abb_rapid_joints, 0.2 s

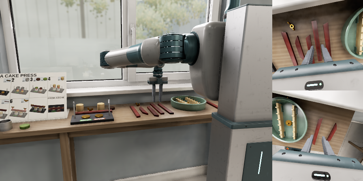R joints 81 49 -79 111 -95 96 -127, 565 -265 137, 0 0 -100, 14 -99 0, 39. L joints 80 41 -91 117 80 -87 82, 523 177 66, 0 0 -100, 9 -100 0, 33. Torso joints 655. Base. Camera -671 491 401, 97 -14 -21, -14 -99 0
T_ROB_R: MoveAbsJ [80.8,49.3,-79.2,111.5,-94.5,95.6,-126.9], vmax, fine, tool0;
T_ROB_R: g_MoveTo 39.1;
T_ROB_L: MoveAbsJ [80.4,41.0,-91.1,117.4,79.8,-86.9,82.1], vmax, fine, tool0;
T_ROB_L: g_MoveTo 33.1;
Set_torso [654.7];
Set_base [0.0,0.0,0.0];

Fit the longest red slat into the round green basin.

T_ROB_L: MoveAbsJ [80.0,41.0,-91.3,117.2,79.3,-86.6,82.1], vmax, fine, tool0;
